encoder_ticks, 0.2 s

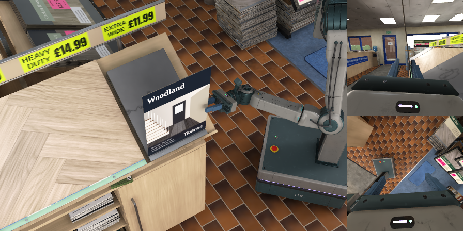R joints 27 108 110 116 -110 20, 352 -530 1421, 0 0 -100, 0 -100 0, 110. L joints -12 21 110 -83 -54 -94, 507 498 1078, 65 71 26, 75 -65 -11, 31. Torso joints 880. Camera 265 1579 2372, 21 -60 -77, -96 -27 -5
2360,3276,3302,3370,800,2281,110,1917,2288,3295,1103,1432,980,31,880

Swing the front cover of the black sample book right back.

2358,3277,3302,3370,801,2280,110,1871,2343,3297,1143,1358,1131,31,880
